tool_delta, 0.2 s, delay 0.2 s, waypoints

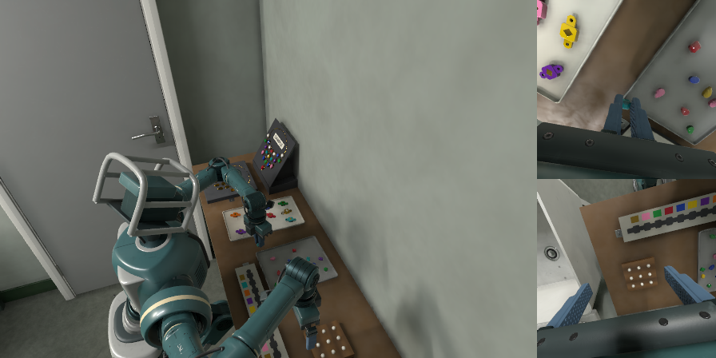R 43 889 503, 0 100 0, -31 0 95, 110. L -84 1064 937, 1 100 0, 66 -1 -76, 13. Base. Camera 1124, -3 63 78, 100 5 0

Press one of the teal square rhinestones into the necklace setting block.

R500500499500500500500 L535398490500500510487 B500500500
